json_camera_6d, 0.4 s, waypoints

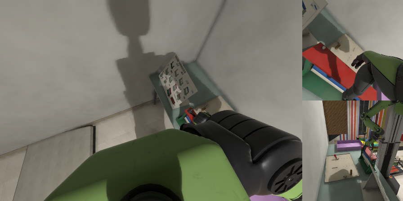R 340 169 690, 0 61 79, 90 -36 27, 79, tips 15 0 124, 24 94 125, 7 94 125, -10 41 66. Base. Camera 907, 0 -44 -90
{"arm": {"position": [0.340, 0.169, 0.690], "rotation": [-0.446, -0.707, 0.549, 0.895, -0.355, 0.269], "gripper": 0.079, "thumb": [0.015, 0.000, 0.124], "index": [0.024, 0.094, 0.125], "middle": [0.007, 0.094, 0.125], "ring": [-0.010, 0.041, 0.066]}, "base": [0.000, 0.000, 0.000]}

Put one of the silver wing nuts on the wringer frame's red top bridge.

{"arm": {"position": [0.356, 0.135, 0.664], "rotation": [-0.523, -0.677, 0.517, 0.848, -0.473, 0.238], "gripper": 0.078, "thumb": [0.015, 0.001, 0.124], "index": [0.024, 0.094, 0.125], "middle": [0.007, 0.093, 0.125], "ring": [-0.010, 0.041, 0.066]}, "base": [0.000, 0.000, 0.000]}
